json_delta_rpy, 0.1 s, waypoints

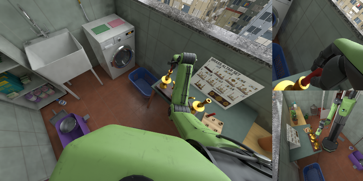R 654 -177 361, 11 -7 -99, 99 3 11, 10, tips 15 34 124, 24 59 126, 6 60 125, -10 43 56. Base. Camera 114 12 888, 47 9 -88, 18 -98 0

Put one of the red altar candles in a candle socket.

{"arm": {"position": {"x": 0.0, "y": 0.1, "z": 0.3}, "rotation": {"roll": -0.2, "pitch": 0.3, "yaw": 0.3}, "grip": 0.22, "thumb": {"thumb_x": -0.2, "thumb_y": -7.2, "thumb_z": 0.3}, "index": {"index_x": 0.2, "index_y": 7.4, "index_z": 0.3}, "middle": {"middle_x": 0.0, "middle_y": 7.0, "middle_z": 0.2}, "ring": {"ring_x": 0.0, "ring_y": -0.5, "ring_z": 1.0}}}
